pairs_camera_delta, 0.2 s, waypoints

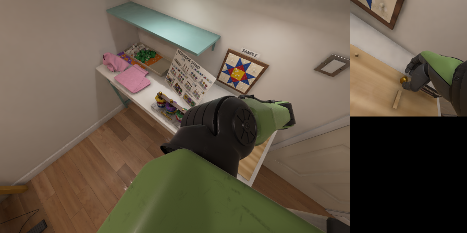R 574 14 855, 0 50 87, 68 -63 36, 28, tips 15 25 124, 24 68 125, 6 69 125, -10 40 66. Base. Head -58 60. Camera 1552, 0 -50 -87

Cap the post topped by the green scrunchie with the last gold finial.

position x=+0 y=+9 z=+16 rotation rx=-0.4 ry=+0.1 rz=+0.2 grip=+1 thumb thumb_x=+0 thumb_y=+0 thumb_z=+0 index index_x=-1 index_y=+0 index_z=+0 middle middle_x=+0 middle_y=+0 middle_z=-1 ring ring_x=+0 ring_y=+0 ring_z=-1 | base forward=+0 left=+0 turn_left=+0.0
